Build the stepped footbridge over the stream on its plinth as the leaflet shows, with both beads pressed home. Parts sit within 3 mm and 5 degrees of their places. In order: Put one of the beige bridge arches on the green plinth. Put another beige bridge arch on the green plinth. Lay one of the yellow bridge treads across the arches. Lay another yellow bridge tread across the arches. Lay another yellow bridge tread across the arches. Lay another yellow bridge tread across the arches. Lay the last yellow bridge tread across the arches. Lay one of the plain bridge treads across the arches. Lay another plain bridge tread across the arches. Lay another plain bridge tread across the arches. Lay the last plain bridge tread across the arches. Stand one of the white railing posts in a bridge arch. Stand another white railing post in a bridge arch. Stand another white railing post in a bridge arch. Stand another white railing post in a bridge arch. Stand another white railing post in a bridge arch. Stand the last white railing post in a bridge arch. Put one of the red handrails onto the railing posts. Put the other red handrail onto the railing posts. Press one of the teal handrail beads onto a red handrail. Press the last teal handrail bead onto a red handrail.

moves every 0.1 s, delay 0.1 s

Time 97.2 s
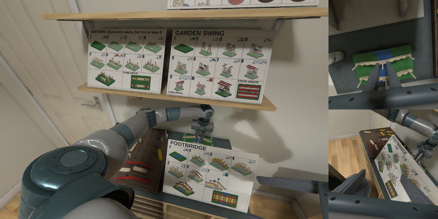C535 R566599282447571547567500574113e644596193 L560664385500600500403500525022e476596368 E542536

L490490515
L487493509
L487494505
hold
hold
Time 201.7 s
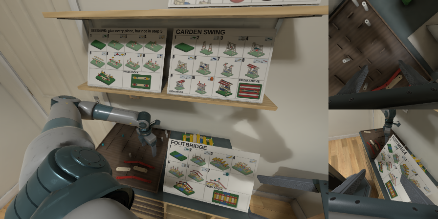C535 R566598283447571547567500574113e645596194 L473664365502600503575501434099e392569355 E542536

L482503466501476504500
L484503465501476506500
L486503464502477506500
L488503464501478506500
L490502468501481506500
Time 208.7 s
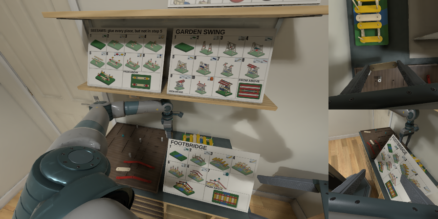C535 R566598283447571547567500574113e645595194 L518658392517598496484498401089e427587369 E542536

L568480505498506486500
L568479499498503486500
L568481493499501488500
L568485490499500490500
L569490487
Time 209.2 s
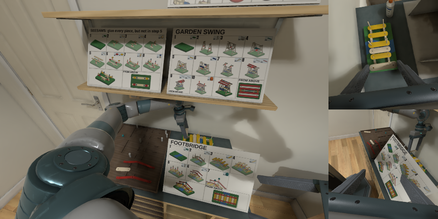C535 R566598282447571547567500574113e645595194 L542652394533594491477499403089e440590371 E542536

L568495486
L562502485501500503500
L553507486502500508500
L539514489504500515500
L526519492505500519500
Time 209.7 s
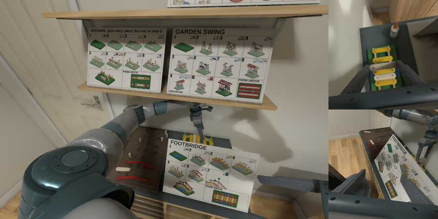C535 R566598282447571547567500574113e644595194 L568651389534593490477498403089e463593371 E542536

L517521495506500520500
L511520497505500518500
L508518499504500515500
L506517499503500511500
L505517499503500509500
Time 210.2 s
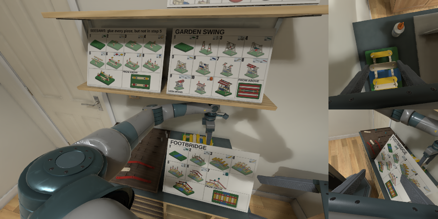C535 R566598282447571547567500574113e644595194 L577659387510599496477498403089e487590368 E542536

L504515499503500506500
L504512499502500505500
L502509499
L501505499501500502500
L500502499
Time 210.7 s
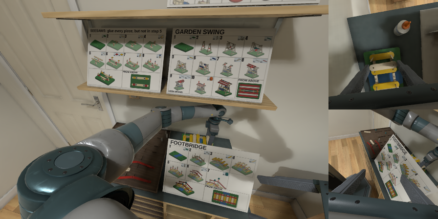C535 R566598282447571547567500574113e644595194 L579665387500600499477499403089e497591364 E542536

hold
hold
hold
L499502500499500500500
L499504500
L499506500
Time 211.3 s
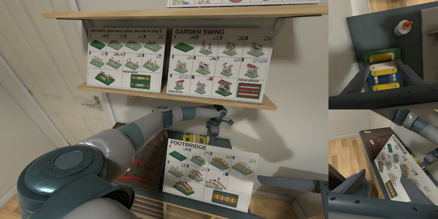C535 R566598282447571547567500574113e644595194 L579666387500600500477499403089e497591364 E542536

L499505500
hold
hold
hold
hold
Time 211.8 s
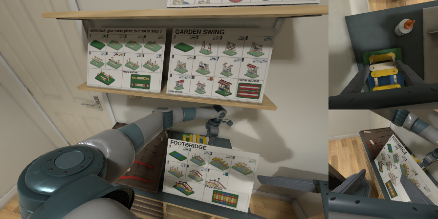C535 R566598282447571547567500574113e644595194 L579668387500600499477499403089e498592364 E542536

L499500499
hold
L499501499
L499501499
hold
L499501499
L498501500
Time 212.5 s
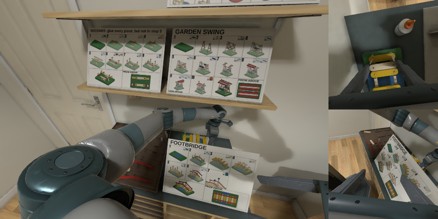C535 R566598282447571547567500574113e644595194 L579669387500600499477499403089e498592363 E542536

L498502500
L498502499
L499502499
hold
hold
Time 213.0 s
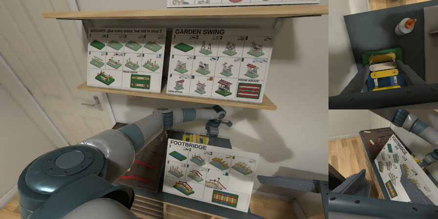C535 R566598282447571547567500574113e644595194 L579670387500600499477499403089e498592363 E542536

hold
hold
L498500499
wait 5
L498500500
hold
hold
L498500500500500500514
L498500500500500500510
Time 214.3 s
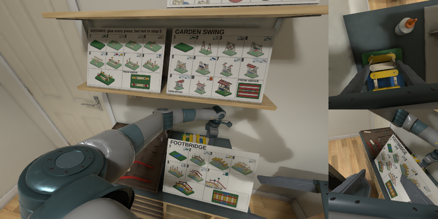C535 R566598282447571547567500574113e644595194 L579670387500600499477499403089e498593363 E542536

hold
hold
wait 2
L499494499
L499488499
L496479500
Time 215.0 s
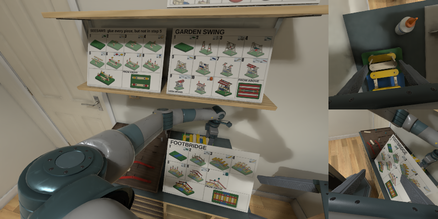C535 R566598282447571547567500574113e644595194 L579671387500600499477499403099e498593363 E542536

L492472501
L487470503
L481475504
L481484503
hold
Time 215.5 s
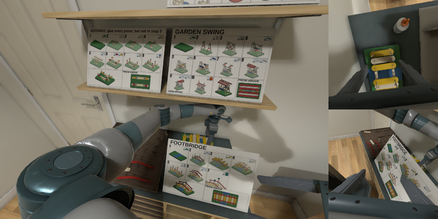C535 R566598282447571547567500574113e644595194 L575661388500600499477499403099e491589367 E542536

L493496500
hold
hold
hold
hold
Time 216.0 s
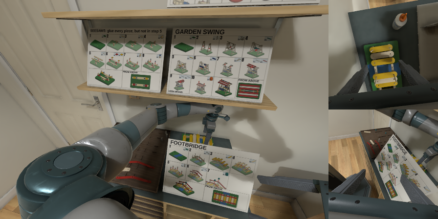C535 R566598282447571547567500574113e644595194 L572659388500600499477499403099e490588368 E542536

hold
L490500501500500499500
L480500503499500497500
L466500506499500495500
L455500509498500493500
L444499512498500493500
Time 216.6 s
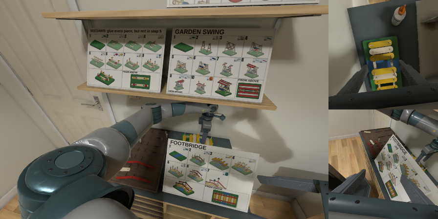C535 R566598282447571547567500574113e644595194 L564660390504600498477499403099e478589371 E542536

L436500512498500494500
L432499511
L431499509499499498500
L432498505500497500500
L433499499500495501500
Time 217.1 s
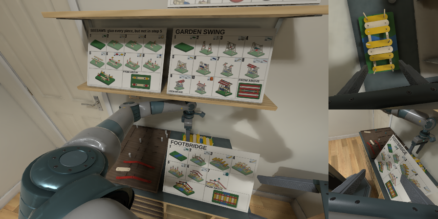C535 R566598282447571547567500574113e644595194 L541660395510599497478499403099e455589373 E542536

L433501491500493502500
L434502486500491502500
L433503482500489503500
L434503481500488503500
L434504479500486503500
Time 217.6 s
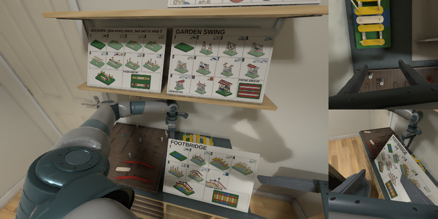C535 R566598282447571547567500574113e645595194 L514661391508600498489499401099e430586370 E542536

L436505477500484503500
L442504476500481502500
L449503475500479502500
L455502476499477501500
L460502477499476501500
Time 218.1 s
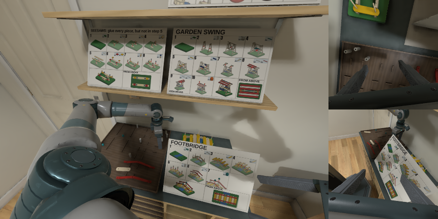C535 R566598283447571547567500574113e645596194 L491663383505600501514500401099e408579363 E542536

L462501478499475501500
L463501478499475501500
L462501477499476501500
L461501477499476501500
L462500478499476501500
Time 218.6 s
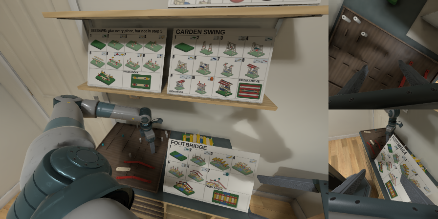C535 R566598283447571547567500574113e645596194 L474664373503600501549499413099e393568356 E542536

L462500478499476501500
L463500478499476501500
L463500477499475502500
L464501475499475501500
L465501474500475501500
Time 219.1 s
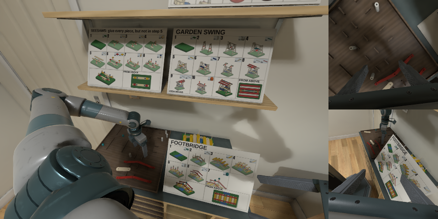C535 R566598283447571547567500574113e645596194 L459664365501600501576499435099e384557350 E542536

L468502473500476501500
L470503472499476501500
L472504472499476500500
L473504472499476500500
L474503472499476500500
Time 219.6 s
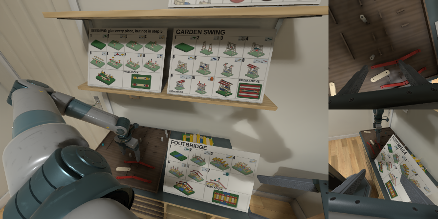C535 R566598283447571547567500574113e645596194 L446666355501600501593500464099e379547345 E542536

L476503473499478501500
L479502477499481501500e493489491
L482502481500484501500
L486501485500488500500
L490500488500491500500
